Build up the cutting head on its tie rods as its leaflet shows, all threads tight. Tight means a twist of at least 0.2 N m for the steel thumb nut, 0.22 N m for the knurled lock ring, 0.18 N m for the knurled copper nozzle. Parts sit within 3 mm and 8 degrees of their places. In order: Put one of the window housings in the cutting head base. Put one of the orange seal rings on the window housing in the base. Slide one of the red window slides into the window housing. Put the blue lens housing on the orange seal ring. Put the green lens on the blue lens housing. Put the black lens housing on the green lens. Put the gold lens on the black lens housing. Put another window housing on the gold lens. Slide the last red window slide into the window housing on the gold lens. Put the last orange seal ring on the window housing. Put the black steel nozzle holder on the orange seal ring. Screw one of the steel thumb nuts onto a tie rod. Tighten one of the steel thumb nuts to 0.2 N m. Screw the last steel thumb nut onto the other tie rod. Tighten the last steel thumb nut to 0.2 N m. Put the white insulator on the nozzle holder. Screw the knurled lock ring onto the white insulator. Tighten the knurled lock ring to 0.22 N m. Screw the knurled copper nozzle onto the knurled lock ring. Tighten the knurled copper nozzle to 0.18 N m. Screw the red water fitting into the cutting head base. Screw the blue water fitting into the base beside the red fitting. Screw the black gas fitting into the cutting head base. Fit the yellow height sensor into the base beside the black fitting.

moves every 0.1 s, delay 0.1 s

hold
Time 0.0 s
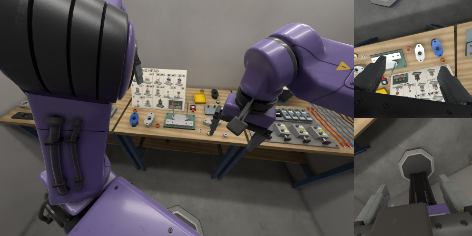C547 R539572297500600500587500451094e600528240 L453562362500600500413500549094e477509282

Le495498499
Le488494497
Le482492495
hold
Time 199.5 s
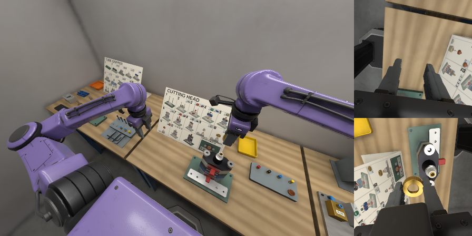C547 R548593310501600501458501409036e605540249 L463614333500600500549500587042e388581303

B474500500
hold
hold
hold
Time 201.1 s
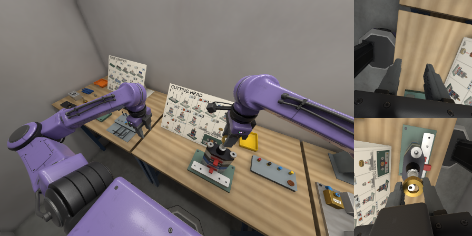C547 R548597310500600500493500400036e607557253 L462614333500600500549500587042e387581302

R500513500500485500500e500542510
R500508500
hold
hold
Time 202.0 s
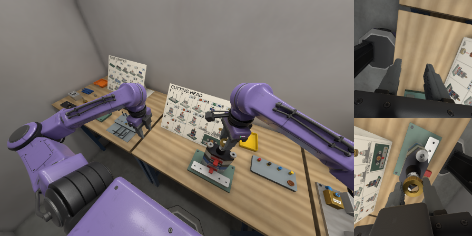C547 R548602310500600500506500400036e607570256 L462615333500600500549500587042e387581302

R500511500
R500510500
R500509499
R500508499
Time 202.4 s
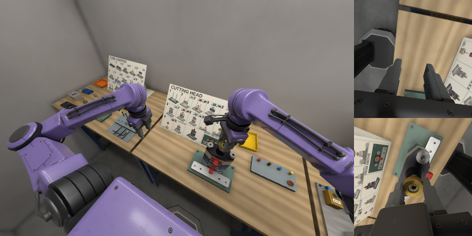C547 R547606310500600500506500400036e607575256 L462615333500600500549500587042e387581302

R500505500
hold
hold
R500502500500524500500
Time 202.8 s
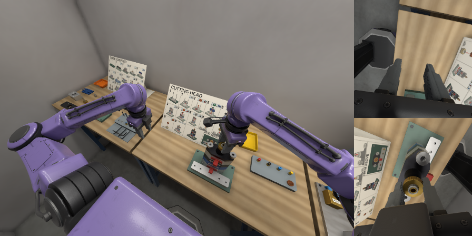C547 R547608310500600500506500400036e607576256 L462615333500600500549500587042e387581302

R500502500500549500500e504483496
R500502500500570500500
R500502500500576500500
R500502500500577500500e502469493
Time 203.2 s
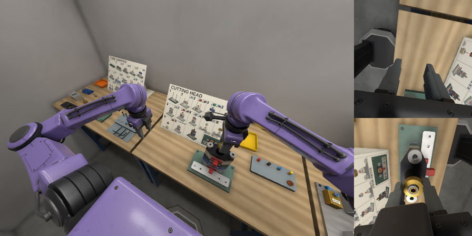C547 R547608310500600500454500411036e609568255 L462615333500600500549500587042e387581302

R500502500500577500500
R500502500500577500500e498469493
R500502500500577500500
R500502500499577500500e495470494
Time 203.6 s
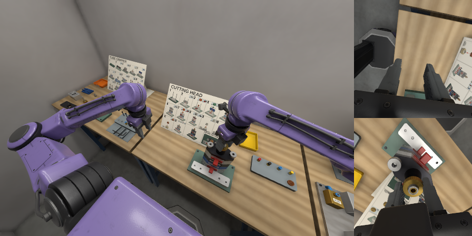C547 R547607310500600500402500480036e608556252 L462614333500600500549500587042e387580302

R500501499499577500500
R500501499499577500500e492471494
R500501499500577500500
R500501499500576500500
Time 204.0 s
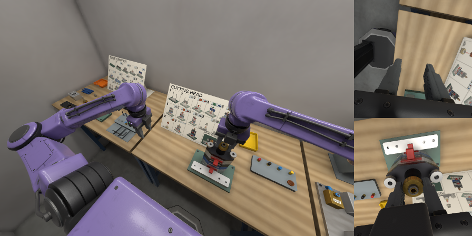C547 R547607310500600500423500564036e606546250 L462615333500600500549500587042e387580302

R500501500500576500500e486469493
R500501500499576500500
R500501500499576500500e483471493
R500501500500576500500
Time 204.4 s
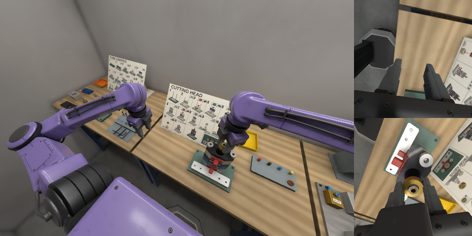C547 R548607310500600500501500600036e601535247 L462615333500600500549500587042e387581302

R499501500500576500500e478471492
R499501500500576500500
R500501500499576500500
R500501500499576500500e469472493
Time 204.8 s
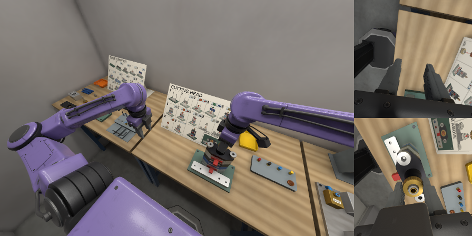C547 R547607310500600500578500562036e592525244 L462614333500600500549500587042e387580302

R500501500499577500500
R500501500500576500500e466477493
R500501500500576500500
R500501500500576500500
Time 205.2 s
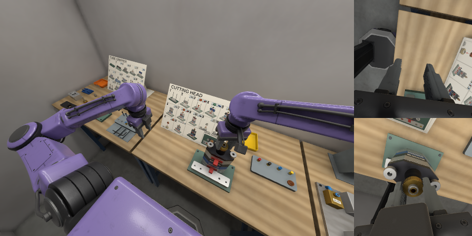C547 R547607310500600500598500478036e581517242 L462615333500600500549500587042e387581302

R500501500500576500500e459482493
R500501500500576499500
R500501500500576499500
R500501500500576499500e461492496
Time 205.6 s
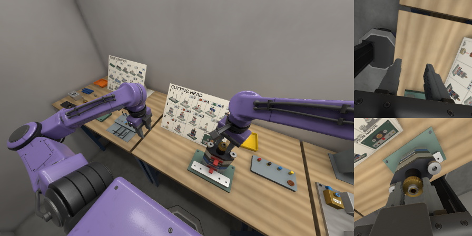C547 R547607310499600500544500410036e567511239 L462615333500600500549500587042e387580302

R500501500500572499500e471496497
R501500500500551500500
R501500500500527500500
hold
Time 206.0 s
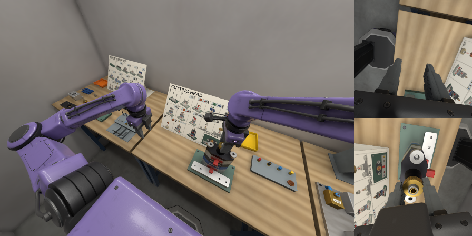C547 R547607310500600500471500404036e559510238 L462615333500600500549500587042e387580302

hold
hold
R500501500500500500510
R500501500499500500508
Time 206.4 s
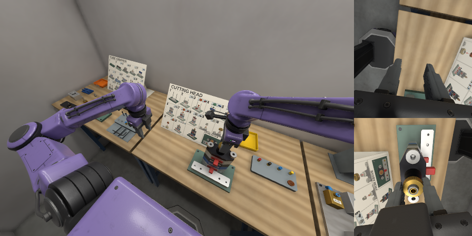C547 R548607310500600500467500405044e559510238 L463614333500600500549500587042e387580302

hold
R500500500
R500500500500496500500
R500500499500477500500
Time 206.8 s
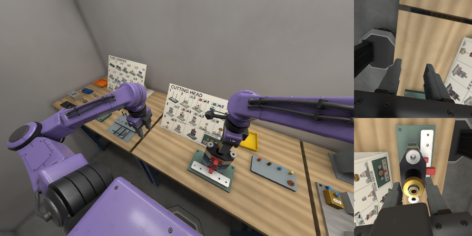C547 R547607310500600500468500405044e559510238 L462614333500600500549500587042e387580302

R500500499500454500500
R501500499500437500500e537506504
R501500500500430500500
R501500501500429500500
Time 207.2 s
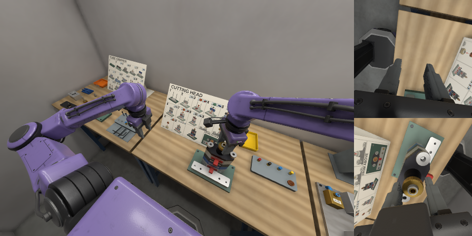C547 R547608310500600500528500404044e569512240 L462615333500600500549500587042e387581302

R500500500500429500500e540516506
R500499500500429500500
R500500500500429501500
R500500500500429501500e536522508
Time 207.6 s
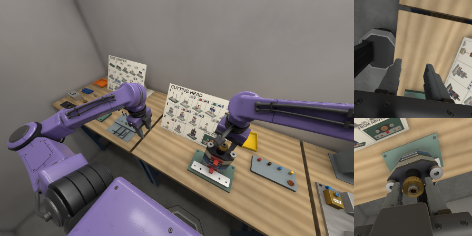C547 R547607310500600500590500457044e582517242 L462614333500600500549500587042e387581302

R500500500500429500500
R500500500500429500500e532526508
R500500500500429500500
R500500500500429500500e528529508
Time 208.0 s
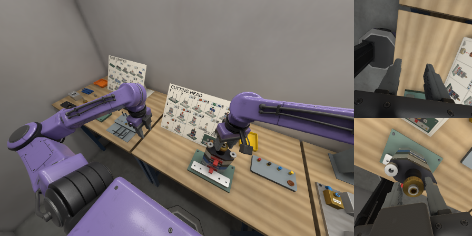C547 R547607310500600500593500538044e593526245 L462615333500600500549500587042e387581302

R500500500500429500500
R500500500500429500500e523530508
R500501500500429500500
R500500500500429500500
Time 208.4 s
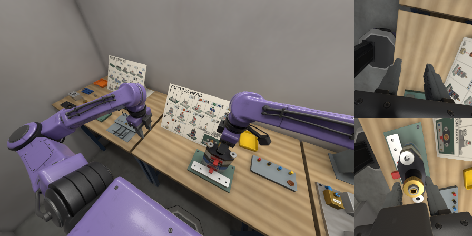C547 R547607310500600500534500594044e600535247 L462615333500600500549500587042e387581302

R500500500500429500500e516530507
R500500500500429500500
R500500500500429501500
R501501500500429500500e511530506
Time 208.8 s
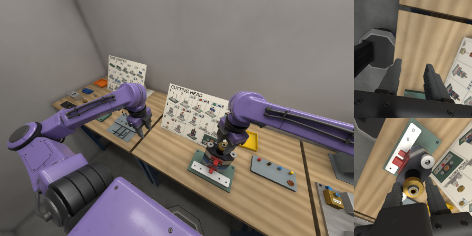C547 R547607310500600500454500589044e605545250 L462615333500600500549500587042e387581302

R500500499500429500500
R500501499501429500500e507531507
R500500500500429500500
R500500500500429500500e505531506
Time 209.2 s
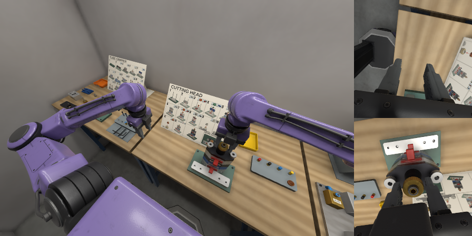C547 R547607310500600500403500525044e608555252 L462615333500600500549500587042e387581302

R500500500500429500500
R500500500500429501500e502532506
R500501500500428500500
R500500500500428500500e499533506
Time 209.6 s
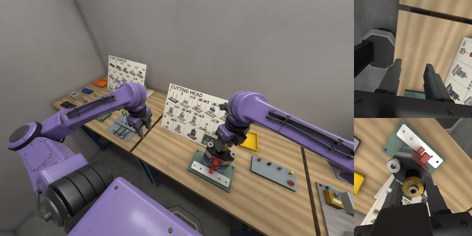C547 R548607310500600500416500445044e609565254 L462614333500600500549500587042e387580302

R500500500500429500500
R500500500500429500500
R500501500500433500500e496528504
R499501499500452500500
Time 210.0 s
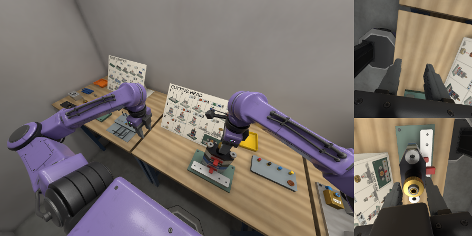C547 R548607310500600500484500401044e608575256 L462615333500600500549500587042e387581302

R500500499500475500500
R500500500500492500500
R500500500500499500481
hold
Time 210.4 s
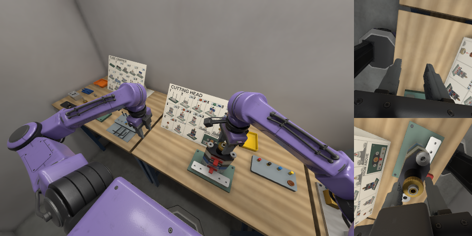C547 R547607310500600500507500400036e607578256 L462615333500600500549500587042e387581302

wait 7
R499500500
hold
hold
hold
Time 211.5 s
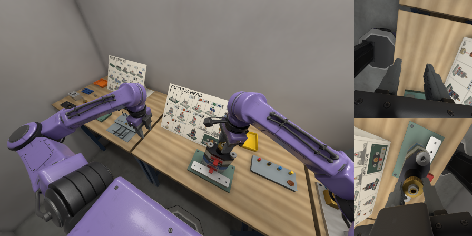C547 R547607310500600500506500400036e607578256 L462615333500600500549500587042e387581302

R499500499500524500500
R499500499500549500500e504481497
R499500499500570500500
R499500499500576500500e504469494
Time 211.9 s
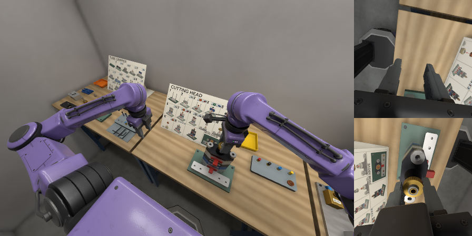C547 R547608310500600500464500407036e608573255 L462615333500600500549500587042e387581302

R499500499499577500500
R499500499499577500500e501468494
R499500499499577500500
R499500499499577500500e498469494
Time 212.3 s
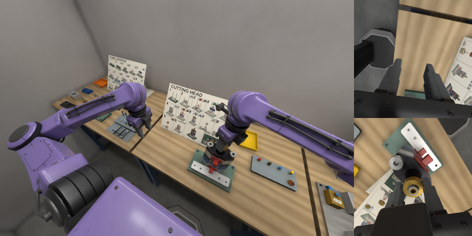C547 R547607310500600500405500469036e608562253 L462614333500600500549500587042e387580302

R499500499499577500500
R499500499500577500500e495469493
R499500499500577500500
R499500499500577500500e492470493
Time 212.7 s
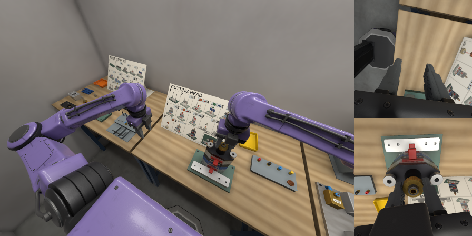C547 R547607310500600500416500554036e607551251 L462615333500600500549500587042e387580302

R499500499500577500500
R499500499500577500500e488470493
R499500499500577500500
R499500499500577500500e484469493
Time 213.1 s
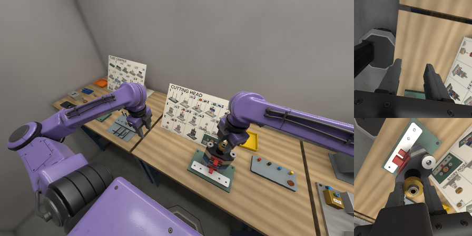C547 R547607310500600500490500599036e603540248 L462614333500600500549500587042e387580302

R499500500500576500500
R499500500500576500500
R499500500500576500500e476470492
R499500500500577500500
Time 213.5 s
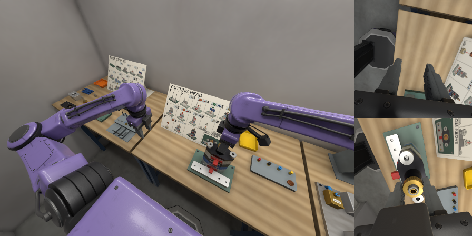C547 R547608310500600500571500571036e596530246 L462615333500600500549500587042e387581302

R499500500500577500500e473473492
R499500500500576500500
R499500500500576500500
R499500500500576500500e464475492
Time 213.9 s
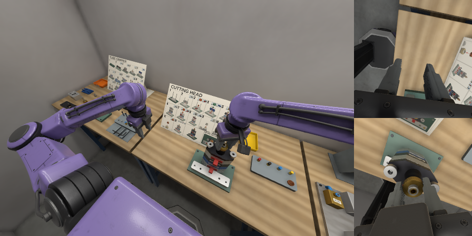C547 R547608310500600500599500489036e586520243 L462614333500600500549500587042e387580302

R499500500500576500500
R499500500500576500500
R499500500500576500500e458483493
R499500500500576500500
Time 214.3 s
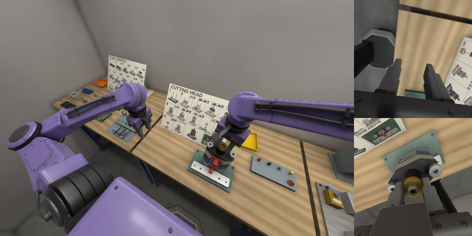C547 R547608310499600500554500416036e573513240 L462615333500600500549500587042e387580302

R499500500500576499500
R500500500500572499500e459491495
R500500500500552499500
hold
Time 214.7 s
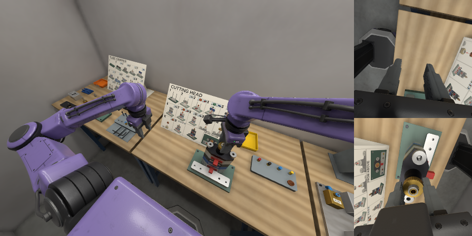C547 R547608310500600500474500403036e560510239 L462615333500600500549500587042e387580302

hold
R500500500500501500500
hold
R499500500500500500510
R499500500500500500508
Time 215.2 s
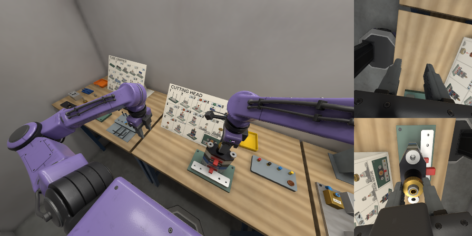C547 R547608310500600500467500406036e559510239 L462615333500600500549500587042e387581302

hold
hold
R501500499500496500500
R501500499500478500500
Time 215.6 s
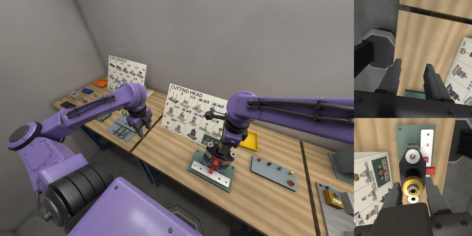C547 R547608310500600500467500406044e559510239 L462615333500600500549500587042e387581302

R500500499500456500500
R500500500500439500500
R500500500500433500500e539510506
R501500500500432500500
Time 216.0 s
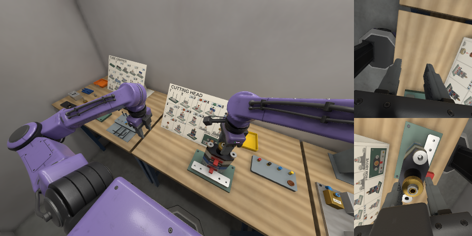C547 R547608310500600500516500401044e568511240 L462615333500600500549500587042e387581302

R501500500500432500500
R501500500500432500500e538517507
R500500500500432500500
R500500500500432500500
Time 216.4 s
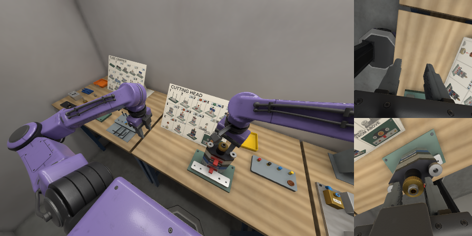C547 R547608310500600500582500443044e581517242 L462615333500600500549500587042e387581302

R500500500500432500500e533523508
R500500500500432500500
R500500500500432500500
R500500500500432500500e527527508
